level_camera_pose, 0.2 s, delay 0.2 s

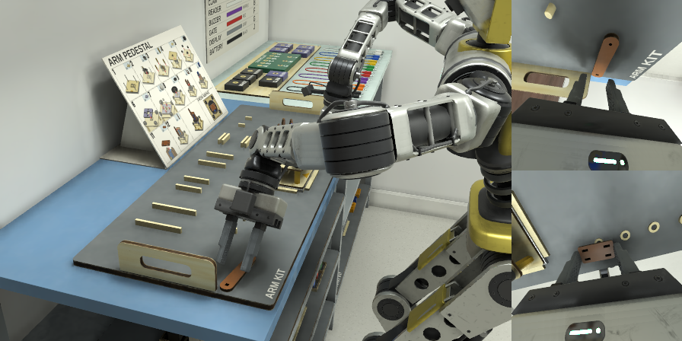R 189 560 1272, -11 99 5, 38 0 93, 59. L -31 538 749, -29 77 -57, 89 0 -45, 37. Base. Camera 588, 0 44 90, 100 -1 0
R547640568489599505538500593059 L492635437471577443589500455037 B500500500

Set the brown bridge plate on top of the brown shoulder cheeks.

R545627566490599504538500593046
